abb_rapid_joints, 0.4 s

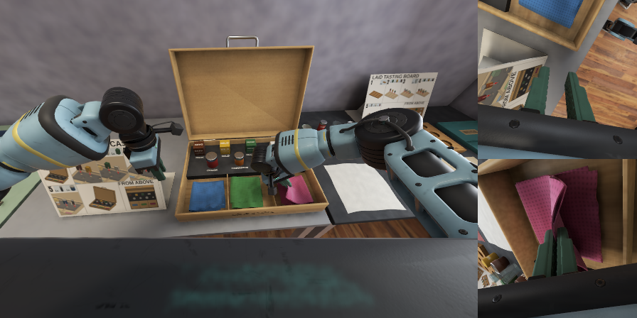R joints 95 12 -126 83 79 -88 -107, 449 -202 872, 3 -60 -80, -4 79 -61, 3. L joints 80 51 -67 121 84 -103 -8, 373 232 1055, 0 1 -100, -96 -27 0, 21. Torso joints 516. Base. Head 0 49. Camera 92 0 1438, 66 0 -75, 0 -100 0
T_ROB_R: MoveAbsJ [94.6,12.4,-126.0,82.8,78.6,-88.5,-107.4], vmax, fine, tool0;
T_ROB_R: g_MoveTo 2.7;
T_ROB_L: MoveAbsJ [79.9,51.3,-67.3,121.1,84.4,-103.4,-7.6], vmax, fine, tool0;
T_ROB_L: g_MoveTo 21.1;
Set_torso [515.6];
Set_base [0.0,0.0,0.0];
Set_head [0.1,48.7];

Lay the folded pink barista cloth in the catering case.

T_ROB_R: MoveAbsJ [90.0,9.3,-126.5,77.2,76.1,-89.2,-107.2], vmax, fine, tool0;
T_ROB_R: g_MoveTo 0.0;
Set_base [0.1,-0.1,0.0];
